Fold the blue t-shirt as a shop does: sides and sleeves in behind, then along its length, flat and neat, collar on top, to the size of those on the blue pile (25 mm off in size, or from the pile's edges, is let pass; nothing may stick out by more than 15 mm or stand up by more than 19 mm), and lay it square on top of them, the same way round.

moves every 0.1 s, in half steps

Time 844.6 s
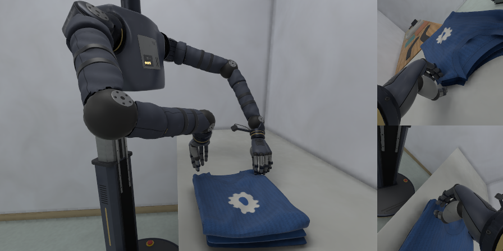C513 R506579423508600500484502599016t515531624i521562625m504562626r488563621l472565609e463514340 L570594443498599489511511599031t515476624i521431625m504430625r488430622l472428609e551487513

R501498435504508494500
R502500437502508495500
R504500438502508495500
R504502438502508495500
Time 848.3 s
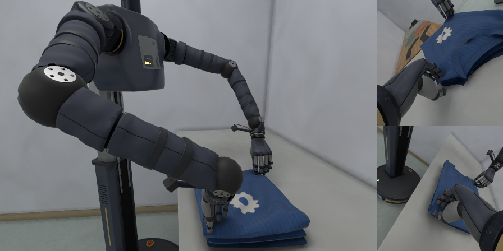C513 R511591360500600502502498600016t515531624i521562625m504562626r488563621l472565609e447504328 L570594444498599489511511599031t515476624i521431625m504430625r488430622l472428609e551487513

R501526491
R500520494
R500512496
R499506496
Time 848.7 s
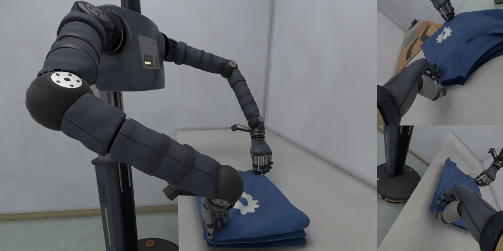C513 R512594360500600502502498600016t515531624i521562625m504562625r488563621l472565609e448506329 L570594444498599489511511599031t515476624i521431625m504430625r488430622l472428609e551487513

hold
hold
hold
R499488496m499500500
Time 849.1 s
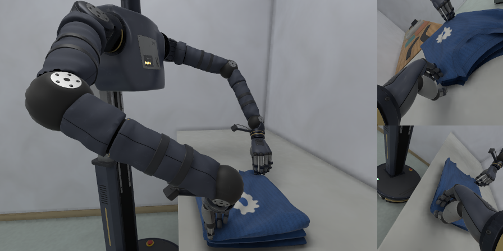C513 R512594360500600502502498600016t515531624i521562625m504562625r488563621l472565609e448506329 L570594444498599489511511599031t515476624i521431625m504430625r488430622l472428609e551487513

R499472496
R501464497498502501500
R504462499500504500500e494476485
R507464502500510500500m501500500
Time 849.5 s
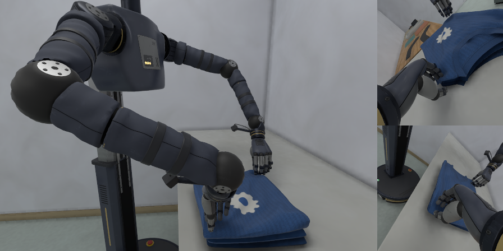C513 R512587359500600501504499600016t515531624i521562625m503562625r488563621l472565609e447502326 L570594443498599489511511599031t515476624i521431625m504430625r488430622l472428609e551487513

R512470504500516500500
R519476504500518500500
R527480504500520500500
R531484507500520500500
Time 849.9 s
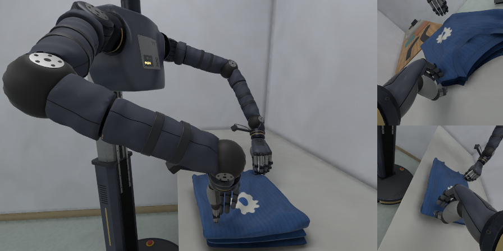C513 R517582360500600501518499598016t515531624i521562625m504562625r488563621l472565609e446500325 L570594444498599489511511599031t515476624i521431625m504430625r488430622l472428609e551487513

R533490507500518500500
R531494507500514500500
R526496507500510500500
R514498503500506500500
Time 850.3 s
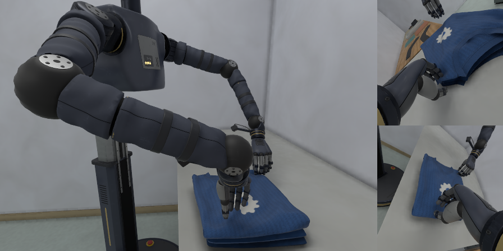C513 R523580361500600501528499596016t515531624i521562625m504562625r488563621l472565609e448500326 L570594444498599489511511599031t515476624i521431625m504430625r488430622l472428609e551487513

R504500500
hold
hold
R508500503500504500500
R517500506500506500500
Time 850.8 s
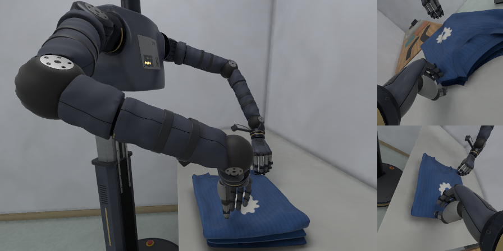C513 R523580361500600501529499596016t515531624i521562625m504562625r488563621l472565609e449501326 L570594444498599489511511599031t515476624i521431625m504430625r488430622l472428609e551487513

R524500506499508498500
R527500504500510500500
R529498508500510500500
R531498509500512500500
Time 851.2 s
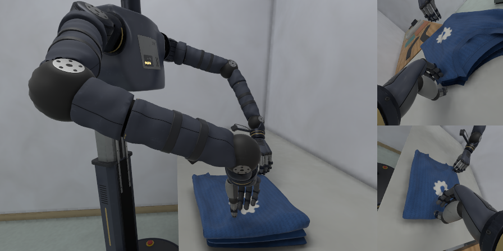C513 R529580363500600501536499593016t515531624i521562625m504562625r488563621l472565609e452502328 L570594444498599489511511599031t515476624i521431625m504430625r488430622l472428609e551487513

R533500507500512500500
R535500508500512500500
R538500509499514498500e523500508
R540500510499516498500e525498510
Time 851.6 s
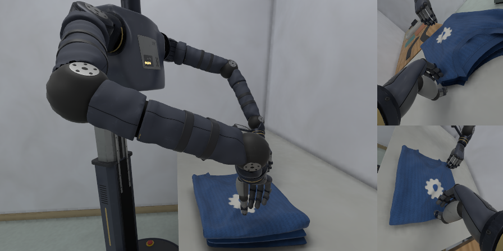C513 R537580365500600501545499590016t515531624i521562625m504562625r488563621l472565609e457503330 L570594444498599489511511599031t515476624i521431625m504430625r488430622l472428609e551487513

R542500508500516500500
R542500508500516500500
R543498507500516500500
R545498506499516498500
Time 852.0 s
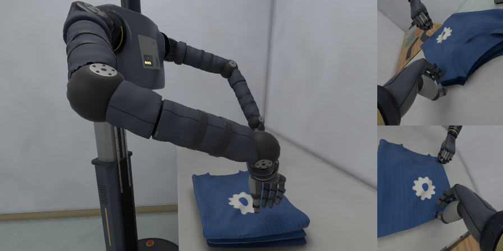C513 R546580366500600501555499583016t515531624i521562625m504562625r488563621l472565609e463503333 L570594444498599489511511599031t515476624i521431625m504430625r488430622l472428609e551487513

R546500508499516498500
R548502507500516500500
R553504505500516500500
R556506506499516498500
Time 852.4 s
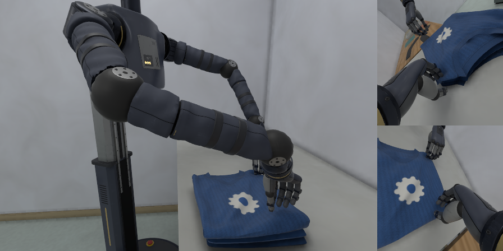C513 R557581367500600502565499576016t515531624i521562625m504562625r488563621l472565609e470505338 L570594444498599489511511599031t515476624i521431625m504430625r488430622l472428609e551487513

R554508507499518498500
R549508505500516500500
R540510504500516500500
R531512503499514498500
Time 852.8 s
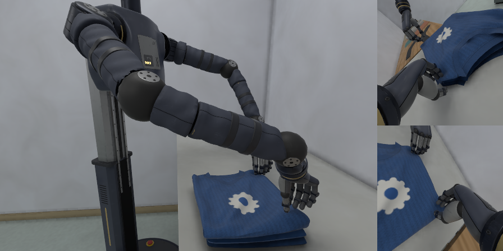C513 R567583368500600502574499568016t515531624i521562625m504562625r488563621l472565609e478506345 L570594444498599489511511599031t515476624i521431625m504430625r488430622l472428609e551487513

R520514501499512498500
R510518498500510500500
R504526494
R502532493
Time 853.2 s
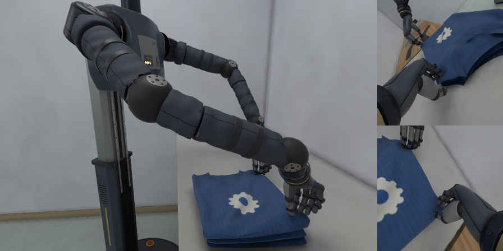C513 R570586368501600502578498562016t515531624i521562625m504562625r488563621l472565609e481508349 L570594444498599489511511599031t515476624i521431625m504430625r488430622l472428609e551487513

R501532491
R501528491
R500524489497500499500
R501522491
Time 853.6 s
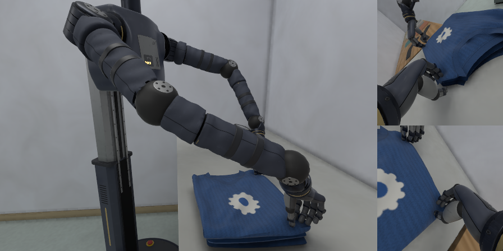C513 R571593366501600501578498562016t515531624i521562625m504562625r488563621l472565609e483510354 L570594444498599489511511599031t515476624i521431625m504430625r488430622l472428609e551487513

R500514494
hold
Ri500501500
Rm499500500
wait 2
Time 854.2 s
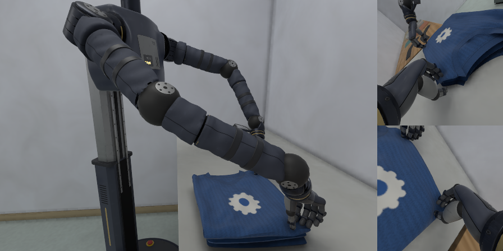C513 R571594366502600501578498562016t515531624i521562625m504562625r488563621l472565609e484511356 L569594444498599489511511599031t515476624i521431625m504430625r488430622l472428609e551487513

hold
R499492496i500500501m500501501
R499478496e492484473
R499468496e489480466
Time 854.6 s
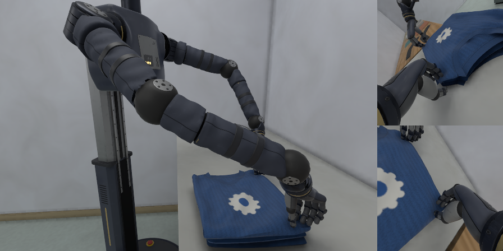C513 R571592365501600501578499562017t515531624i521563626m504563626r488563621l472565609e483510353 L570594444498599489511511599031t515476624i521431625m504430625r488430622l472428609e551487513

R497462497e487480466
R492458497
R487458494m500499499
R479464491
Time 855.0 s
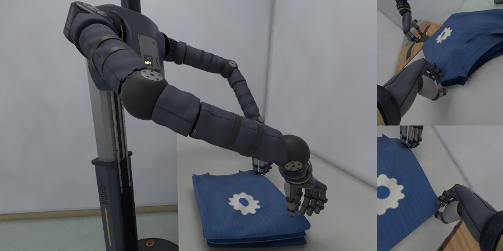C513 R569584364501600500578499562017t515531624i521562626m504563626r488563621l472565609e479505345 L570594444498599489511511599031t515476624i521431625m504430625r488430622l472428609e551487513

R473468487
R472476483i500500499
R475482486
R484490493
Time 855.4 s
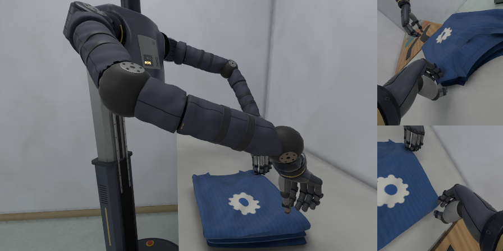C513 R564578361501600501578499562016t515531624i521562625m504562625r488563621l472565609e472502338 L570594443498599489511511599031t515476624i521431625m504430625r488430622l472428609e551487513

hold
hold
hold
L500486500t500509500i500491500m500491500r500491500l500490500
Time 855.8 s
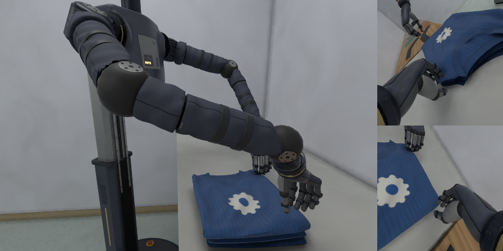C513 R563578361501600501578499562016t515531624i521562625m504562625r488563621l472565609e472502337 L570594444498599489511511599031t515476624i521430625m504430625r488430622l472428609e551487513

L498472501t500515500i500485500m500485500r500487500l501487500
L499466503r500487500
L498468507
L498474511496500501500l500498500
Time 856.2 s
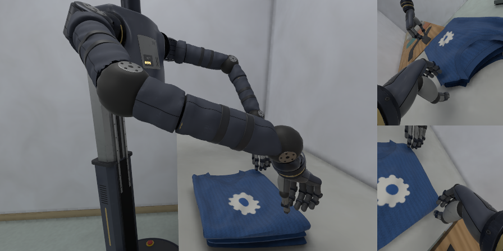C513 R563578361501600501578499562016t515531624i521562625m504562625r488563621l472565609e472502337 L569587444499599489511511599060t515490624i521416625m504416625r488415622l473416609e552481516

L496482517492498501500l499498500
L493486526487498501500l499498500
L488488537484498502500
L484492547482498503500
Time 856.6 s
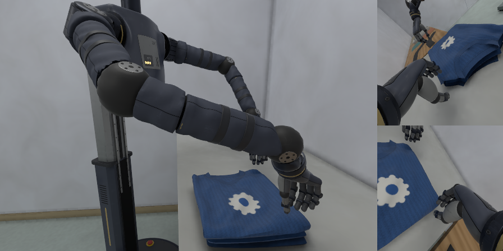C513 R563578361501600501578499562016t515531624i521562625m504562625r488563621l472565609e472502337 L568584450498598479509521597061t515491624i521416625m504415625r488415622l472413609e549482526

L483494550481498501500
L484496547481496501500
L485498540482496503500
L486502535482498503500
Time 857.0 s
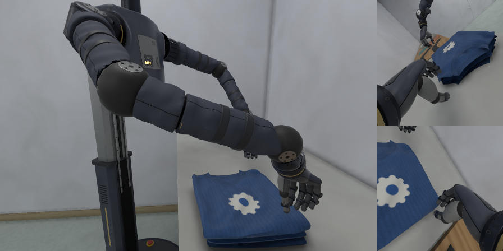C513 R563578361501600501578499562016t515531624i521562625m504562625r488563621l472565609e472502337 L564583460497594466507534594061t515491624i521416625m504415625r488415622l472413609e542486539

L487502533481498501500
L486504531483496500500
L489504528483496500500
L490506525485498501500
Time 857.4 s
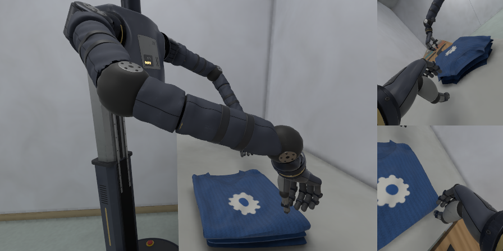C513 R563578361501600501578499562016t515531624i521562625m504562625r488563621l472565609e472502337 L562584465498589455505545589061t515491624i521416625m504415625r488415622l472413609e536491546

L489506521485498501500
L490508519485498501500
L491508516487498501500
L494508513489498500500
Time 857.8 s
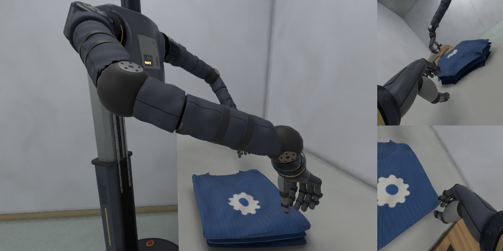C513 R563578361501600501578499562016t515531624i521562625m504562625r488563621l472565609e472502337 L560585469498584445503555584061t515491624i521416625m504415625r488415622l472413609e533495548

L494506511492498501500
L496504506496498500500
hold
L500500500500500500500
hold
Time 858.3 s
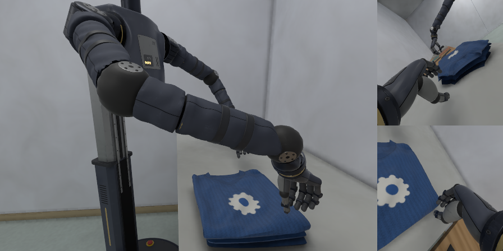C513 R563578361501600501578499562016t515531624i521562625m504562625r488563621l472565609e472502337 L559586470498582443502557582061t515491624i521416625m504415625r488415622l472413609e532497549

Rt500496500i500505500m500505500r500505500l500504500 L502500499
R503500503499504503500t500487500i500513500m500514500r500511500l500512500 L506500498
R506500504500508504500t500480500i500520501m501515501r500517500l500520501 L512500498
R511500506498510507500t500475500i500524500m501519501r500522500l500523499 L518498497
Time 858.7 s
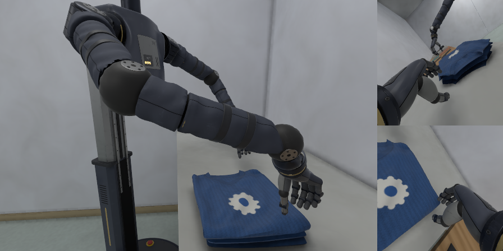C513 R564578361499600500581501559048t515515625i521579626m504576626r488578622l472583610e473502338 L561586470498582443502557582061t515491624i521416625m504415625r488415622l472413609e532497548

R511500506497512508500t500475500i500525500m500522501r500518501l500521495 L520498497
R514498508497514508500t500481500i500518500m500522500r500521500l501514494 L522498496502498499500
R512500508497514510500t500489499m500515499l500508496 L524498495
R513500510497514510500i500503500 L526498496
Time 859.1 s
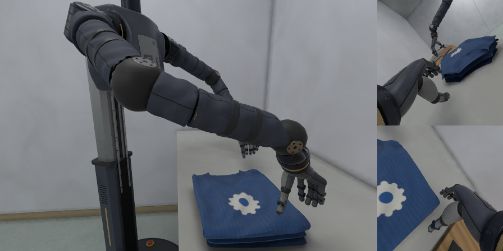C513 R566578363493600499585507552094t515492624i521602626m504600626r488600622l473598606e477500340 L565585469499582443502557582061t515491624i521416625m504415625r488415622l472413609e534497546

R513498512495516510500l499504498 L528498496501498502500
R515500511495518510500 L530498495
R516500513495518510500e530484516 L532496494
R514500514495518510500 L533498496502498499500
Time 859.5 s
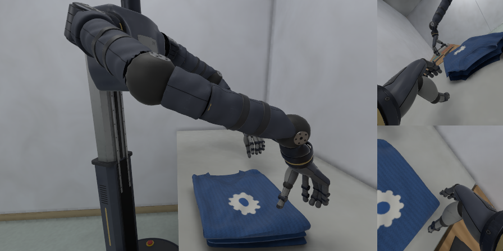C513 R569578366484599497591516539095t515491624i521601626m504602625r488602622l472600605e483498343 L573585468499583444500556583061t515491624i521416625m504415625r488415622l472413609e536498542

R512498515496520512500 L532498494
R509500513496520512500 L533496496
R511500513496518512500 L534496493500498500500
R510504515496518512500 L533498496502498499500
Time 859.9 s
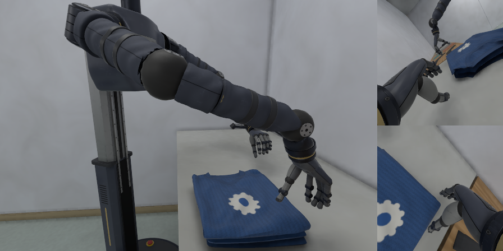C513 R571578369474597498593526525095t515491624i521601626m504602625r488602622l472600605e488496348 L580584467500583444499556583061t515491624i521416625m504415625r488415622l472413609e538499537

R511508517499516513500 L532498494502498499500
R509514518499516515500 L531498497
R509520518501514515500 L530496495
R508526514501514513500 L528496496500498500500
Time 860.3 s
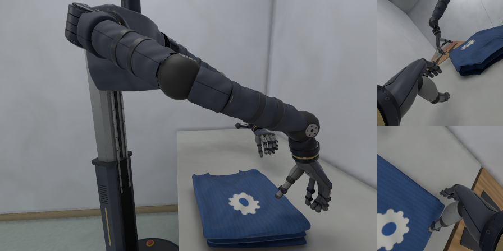C513 R573582373464593502592536514095t515491624i521601626m504602625r488602622l472600605e495497357 L587584466500583445499555583061t515491624i521416625m504415625r488415622l472413609e540500532

R504528511500512511500 L526498494
R503528507499508509500 L522498496502498499500
R501530504500506504500 L520498497
R502530499 L518498497
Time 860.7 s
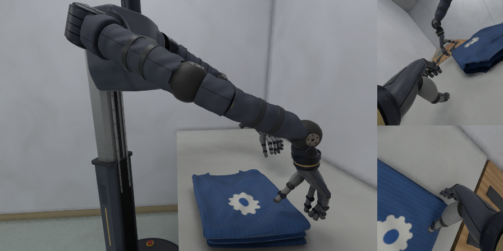C513 R573588374459591504591541508095t515491624i521601626m504602625r488602622l472600605e499500369 L592583465501584446498554584061t515491624i521416625m504415625r488415622l472413609e541502527

R501530497500500500500 L514500497
R500522500e521502576 L508500499
Re512500542
hold
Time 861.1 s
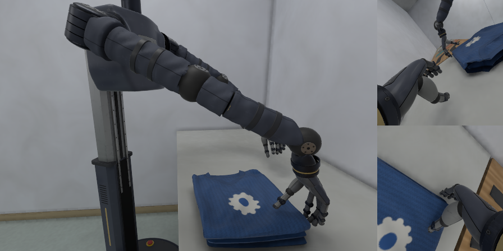C513 R573592374459591504591541509095t515491624i521601626m504602625r488602622l472600605e503501381 L593583465501584446498554584061t515491624i521416625m504415625r488415622l472413609e541503525

hold
hold
hold
hold
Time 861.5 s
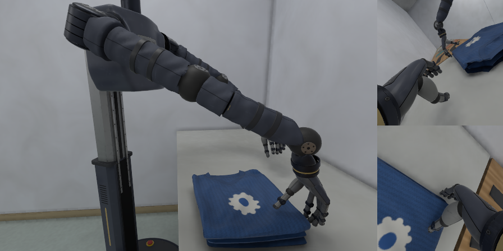C513 R573592374459591504591541509095t515491624i521601626m504602625r488602622l472600605e503501381 L593583465501584446498554584061t515491624i521416625m504415625r488415622l472413609e541503525

hold
hold
hold
R497500497500502500500e491502471
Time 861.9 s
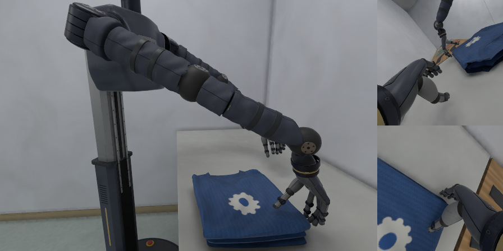C513 R574591374459591504591541508095t515491624i521601626m504602625r488602622l472600605e503501381 L593583465501584446498554584061t515491624i521416625m504415625r488415622l472413609e541503525

R495500498e482506449
R491502499500502500500e482506449
R490500502500504500500
R488500502500506500500
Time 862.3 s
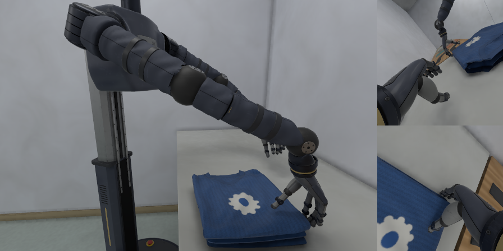C513 R572592374459591505591541506095t515491624i521601626m504602625r488602622l472600605e499502371 L593583465501584446498554584061t515491624i521416625m504415625r488415622l472413609e541503525

R488500502
R488500502500504500500
R487500501500506500500
R489500500
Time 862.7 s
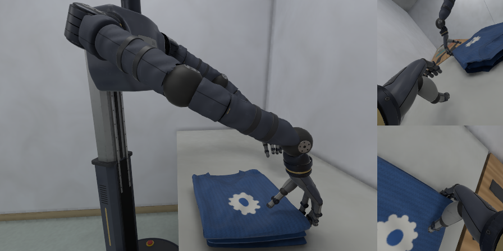C513 R569592374459591506591541502095t515491624i521601626m504602625r488603622l472600605e496502364 L593583465501584446498554584061t515491624i521416625m504415625r488415622l472413609e541503525

R489500500501504502500
R490500502
R492500501500502500500
hold
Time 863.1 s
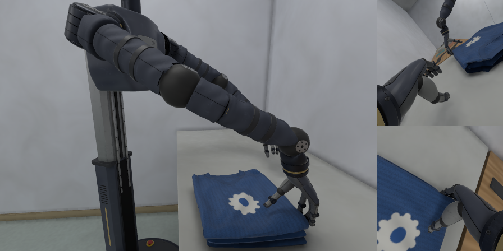C513 R568592375459591507591541501095t515491624i521601626m504602625r488603622l472600605e495502361 L593583465501584446498554584061t515491624i521416625m504415625r488415622l472413609e541503525

hold
hold
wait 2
R501500502
R499500503
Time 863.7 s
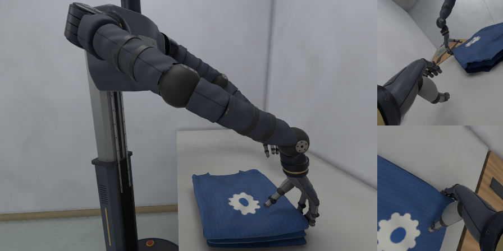C513 R568592375459591507591541501095t515491624i521601626m504602625r488603622l472600605e494502361 L593583465501584446498554584061t515491624i521416625m504415625r488415622l472413609e541503525

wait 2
R500500500
hold
R505500502
R515500505
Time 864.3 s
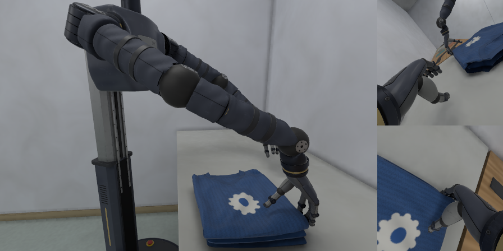C513 R568592375459591507591541501095t515491624i521601626m504602625r488603622l472600605e495502362 L593583465501584446498554584061t515491624i521416625m504415625r488415622l472413609e541503525

R521500511
R523500515
R516500520
R506500521
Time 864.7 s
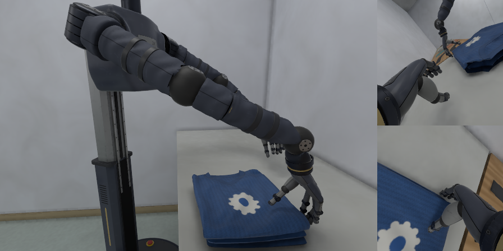C513 R572592378459591507591541501095t515491624i521601626m504602625r488603622l472600605e499502371 L593583465501584446498554584061t515491624i521416625m504415625r488415622l472413609e541503525

R499500524
R498500529 L499498498
R498500533
R497498537
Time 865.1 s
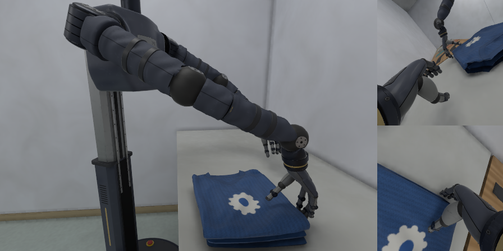C513 R572592384459591507591541501095t515491624i521601626m504602625r488603622l472600605e499503371 L593583465501584446498554584061t515491624i521416625m504415625r488415622l472413609e541503525

R497498537
R497500537
R497500536
R497500531
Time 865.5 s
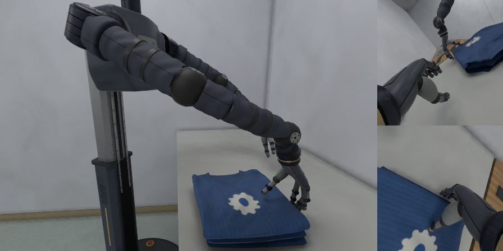C513 R572592392459591507591541501095t515491624i521601626m504602625r488603622l472600605e499503372 L593583465501584446498554584061t515491624i521416625m504415625r488415622l472413609e541503525

R498500522
R498500511
hold
hold
hold
